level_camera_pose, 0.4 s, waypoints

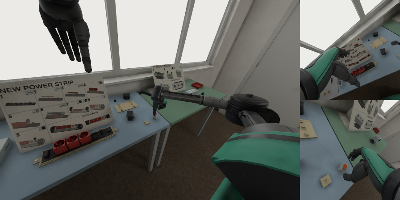R 81 437 527, -1 100 0, 37 0 93, 55, tips 15 12 124, 24 81 125, 6 82 125, -10 41 66, -22 39 59. L -180 84 298, 0 100 0, 57 0 -82, 96, tips 15 12 123, 21 -106 124, 4 -106 125, -13 -107 122, -28 -104 102. Base. Camera 508, 5 55 83, 100 -9 0
R520609382499600500537500593055t500500500i500500500m500500500r500500500l500500500 L455521324500600500557500418096t500500500i500500500m500500500r500500500l500500500 B500500500

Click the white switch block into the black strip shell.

R520617382499600501536500593046t500506501i499495500m500496500l501500500 L455521325
